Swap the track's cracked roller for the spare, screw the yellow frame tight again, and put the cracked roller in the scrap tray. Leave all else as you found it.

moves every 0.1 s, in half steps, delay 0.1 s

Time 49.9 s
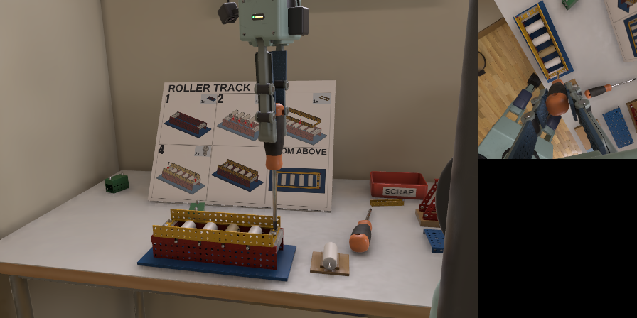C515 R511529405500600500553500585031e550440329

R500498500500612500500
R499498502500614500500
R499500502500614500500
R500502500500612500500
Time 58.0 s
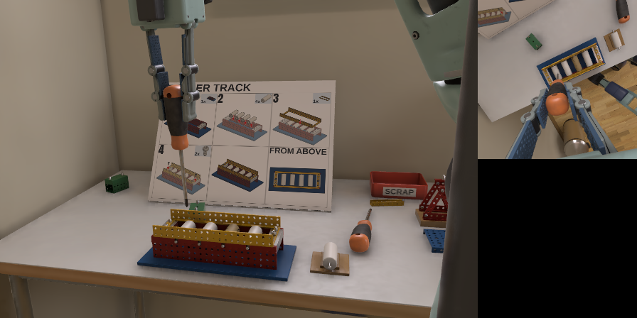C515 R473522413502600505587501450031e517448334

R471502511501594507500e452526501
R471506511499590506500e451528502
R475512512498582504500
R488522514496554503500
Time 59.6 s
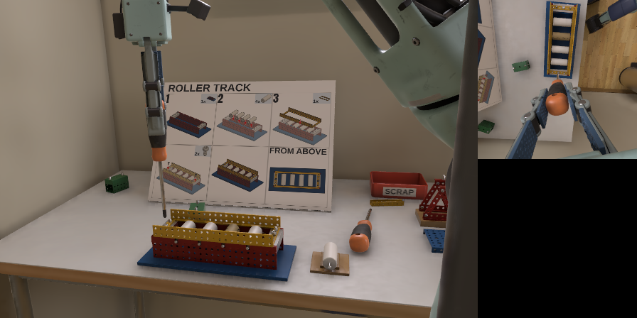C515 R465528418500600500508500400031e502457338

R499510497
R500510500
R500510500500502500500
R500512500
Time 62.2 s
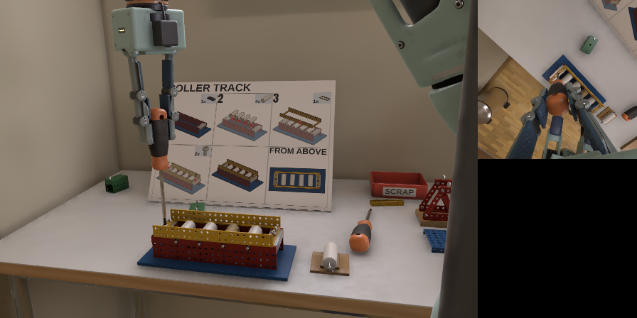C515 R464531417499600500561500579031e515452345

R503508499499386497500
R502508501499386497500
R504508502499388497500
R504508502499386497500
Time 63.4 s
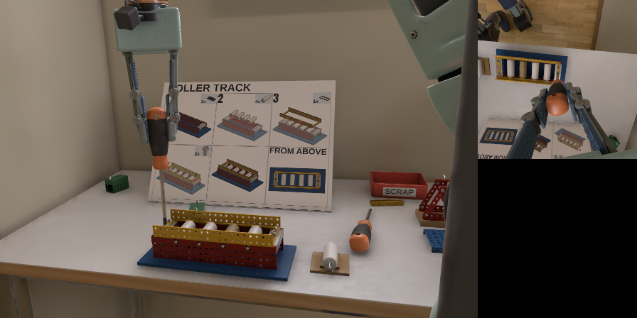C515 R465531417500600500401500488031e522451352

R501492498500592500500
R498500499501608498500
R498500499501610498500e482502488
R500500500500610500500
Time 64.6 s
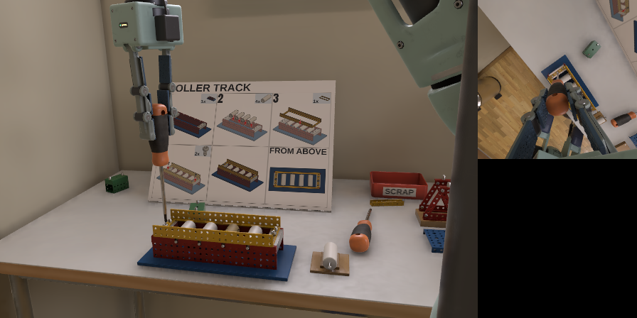C515 R465529417500600500574500567031e514452345

R500500500500610500500
R500500500500610500500e481506485
R499500502502612501500
R499500502502614501500
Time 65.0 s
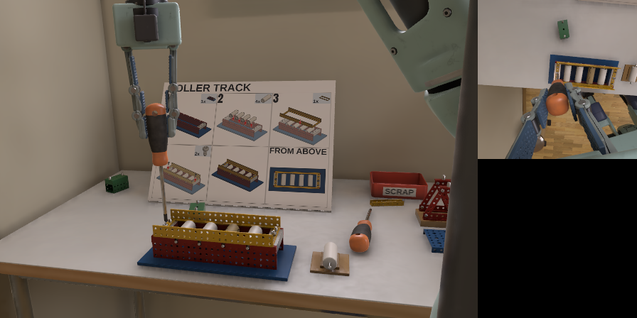C515 R464530417500600500599500488031e510453342

R502498501500612500500
R502500501500612500500
R500500500501612498500e474512486
R500500500500612500500
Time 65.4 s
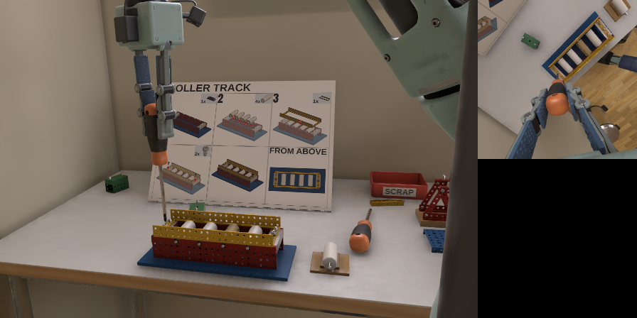C515 R465530418500600500564501423031e508454340

R500500500500604500500
R502498501500564500500
R500498500500522500500
R500500500500504500500
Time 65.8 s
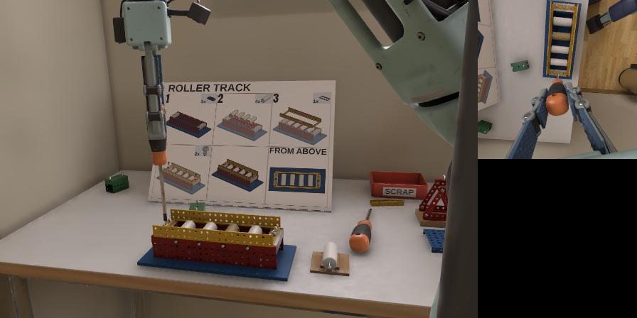C515 R465529418500600500508500400031e503456338

hold
R500502500
R500510500
R500520500500492500500
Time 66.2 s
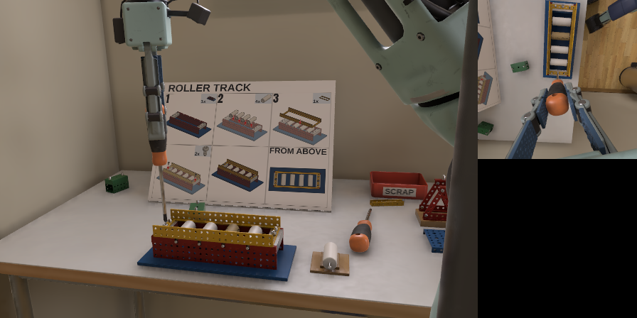C515 R465530418500600500508500400031e503456338

R498516499500452500500
R500508500500410500500e514494508
R500508500500390500500e517494511
R500508500500386500500
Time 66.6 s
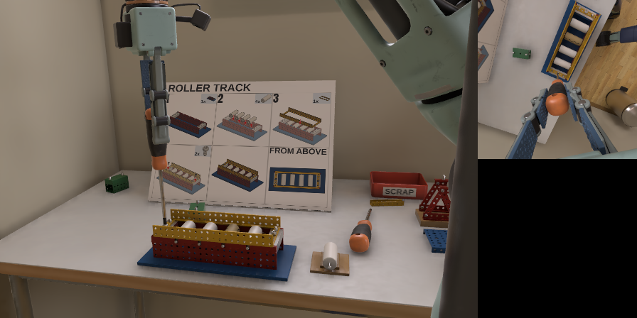C515 R465531417499600500551501414031e505456339

R500508500500384500500
R500508500498386499500
R500508500498386499500
R501508498498386499500
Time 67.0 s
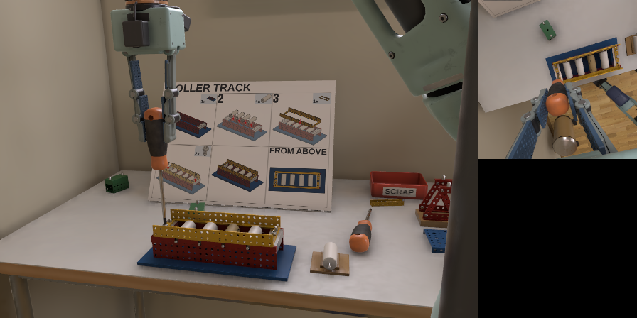C515 R464531417499600500599501484031e510454342

R501508498500388500500e511496509
R501510498498386499500e510496508
R500510500499384497500
R502510501498386499500
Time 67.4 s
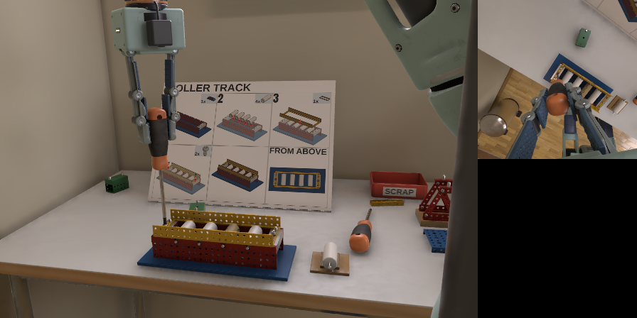C515 R464531417500600500577500564031e513452344

R502510501498384499500
R503510499498386499500
R503510499500386500500
R503510499500386500500e508500507
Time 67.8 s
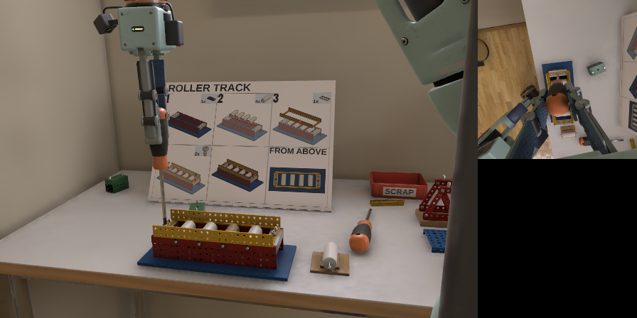C515 R464531417500600500501500600031e517451348

R502510501499386497500e505502507
R500510500499386497500e508500511
R502510501498386499500e512498511
R502510501498384499500e512498511
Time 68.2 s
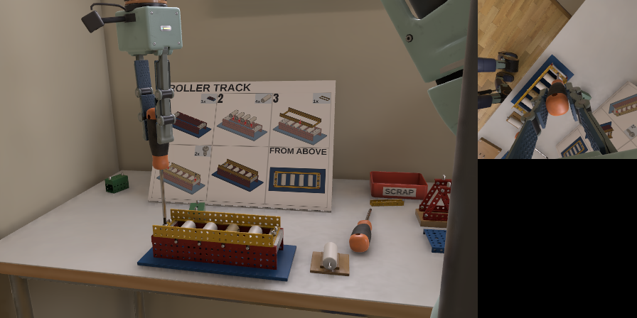C515 R465531417500600500417500556031e520451350

R502510501498386499500e510500510
R502508501500394500500
R502498501500436500500
R500490500498484499500
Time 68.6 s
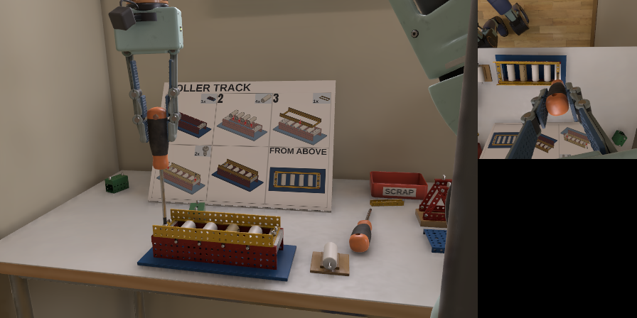C515 R465531417500600501401500489031e522450351

R500488500498544499500
R500494500501590498500
R498498499503610499500
R498498499503612499500
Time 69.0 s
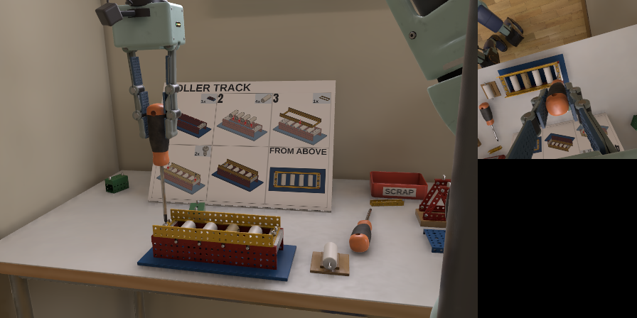C515 R465530417501600500406501533031e521451351

R500498500500612500500
R500500500500614500500e483504489
R500500500500612500500
R498500499500612500500
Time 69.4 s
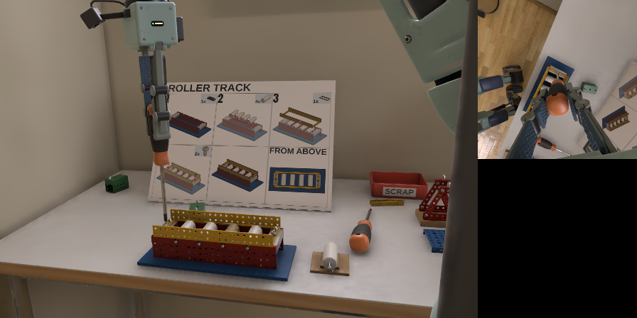C515 R465529417500600500474500597031e518451348

R499500502500614500500
R500500500500612500500
R500500500501614498500e482504488
R499500502501612498500
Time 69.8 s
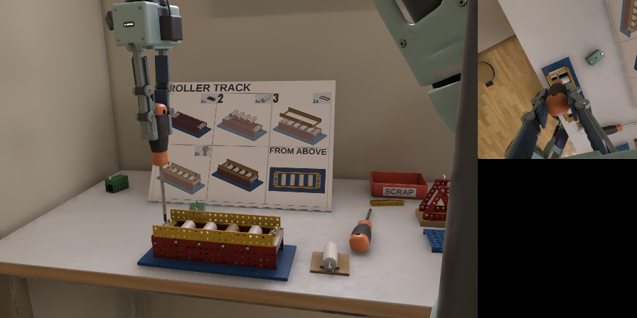C515 R465530417500600500548500588031e516451347

R497500501500612500500
R500498500500612500500
R502500501500614500500
R500500500502612501500e481506485
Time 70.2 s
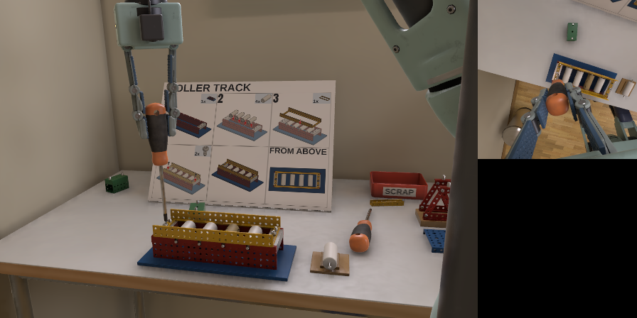C515 R464530417500600499599500510031e512453344

R502500501502614501500
R500498500501612498500
R502500501501614498500
R500500500500614500500
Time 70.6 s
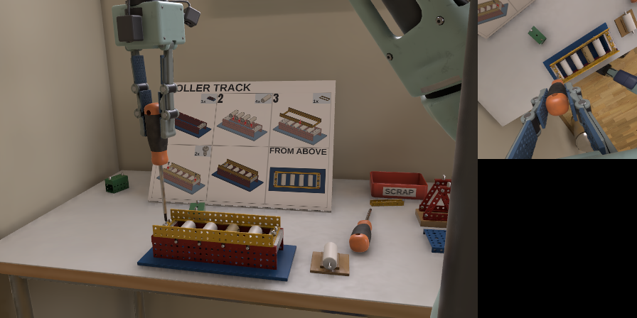C515 R465529418500600500579500439031e509454341

R500498500500614500500e475512484
R499500502500606500500
R500500500500562500500
R503500499500520500500
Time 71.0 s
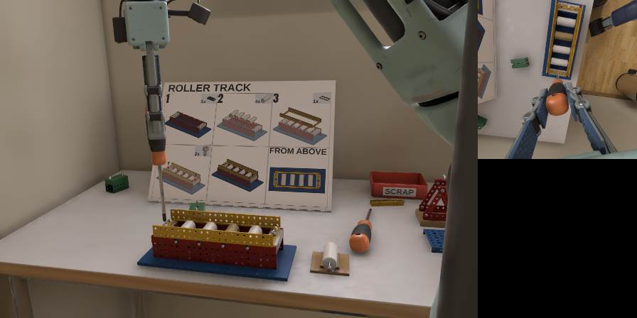C515 R465530418500600500512500401031e504456339

hold
hold
R500510500500500500500
R499518502500494500500
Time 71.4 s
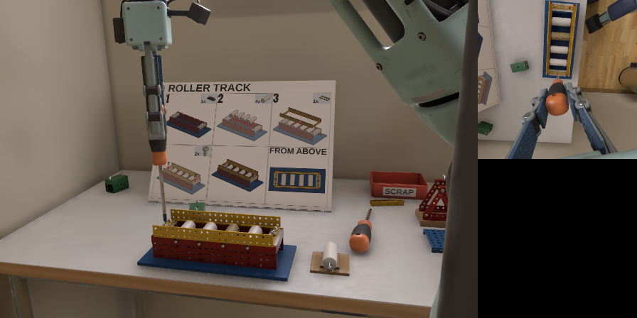C515 R465530417500600500508500400031e503456338

R497514501500454500500
R500508500500410500500
R500508500500390500500
R500508500500386500500e519492511
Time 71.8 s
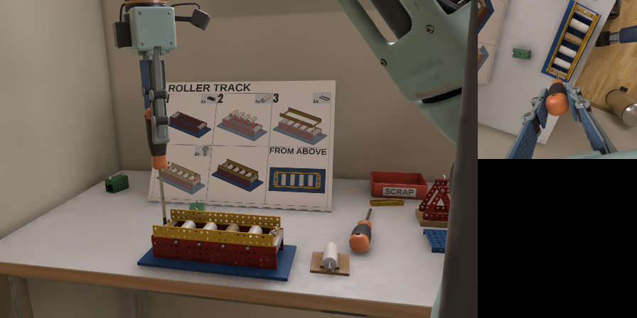C515 R464531417500600500551500414031e505455340

R500508500500386500500e515494510
R500508500500386500500
R500508500498386499500
R500508500498386499500
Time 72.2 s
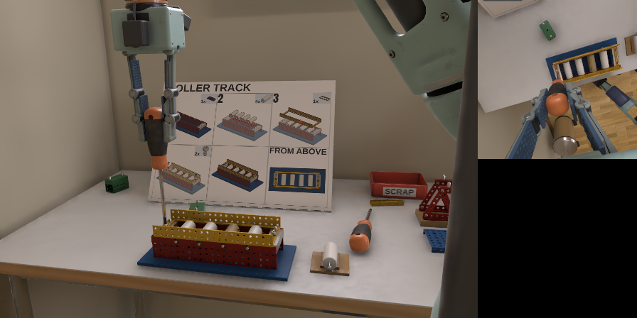C515 R464531417499600500598501482031e510453342

R501508498498384499500
R501508498500384500500
R501508498498386499500
R502508501498388499500e506500510
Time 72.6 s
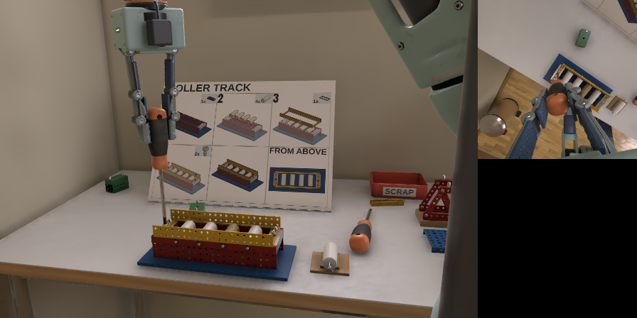C515 R464531417499600501576500565031e514452345

R502508501498388499500
R501508498500384500500
R503508499499384497500
R502508501499386497500
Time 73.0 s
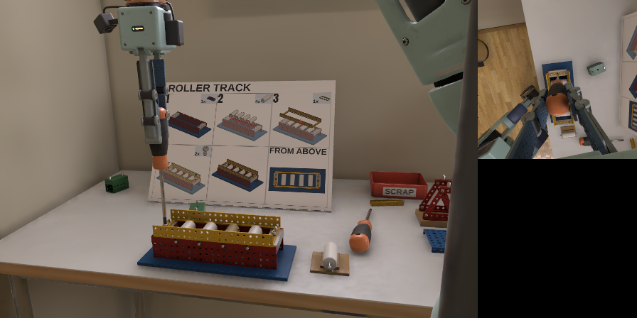C515 R464531417500600500491500600031e518451348

R502508501498384499500
R502508501498386499500
R502508501500386500500e508498507
R502508501500384500500
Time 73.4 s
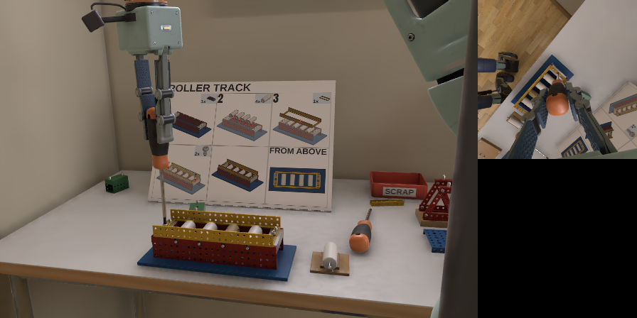C515 R465531417500600500418500557031e520451350

R502508501500384500500
R502506501500392500500
R502498501500434500500
R500488500501484498500
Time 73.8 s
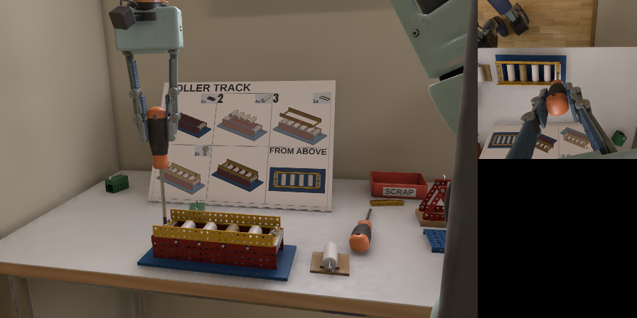C515 R465531417500600500400500492031e522450352

R500486500501544498500
R498494499500590500500
R498500499500608500500
R500500500500612500500e483502489
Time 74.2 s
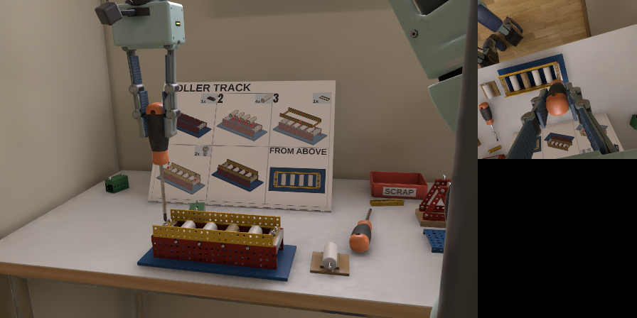C515 R465529417500600500406500533031e522450351

R500498500500614500500
R498498499500614500500
R498500499501614498500
R500500500501612498500
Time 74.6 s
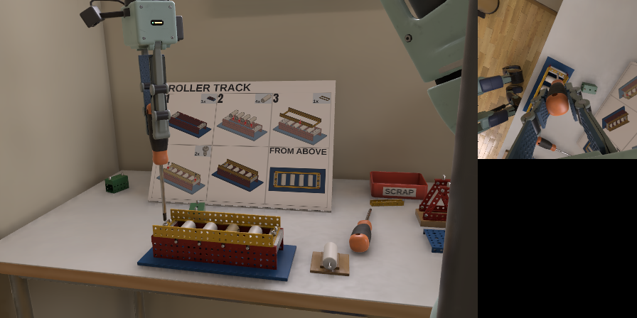C515 R465529417500600500464500593031e519451349

R498500499500612500500
R500500500500612500500e484504487
R499500502500612500500
R497500501500612500500
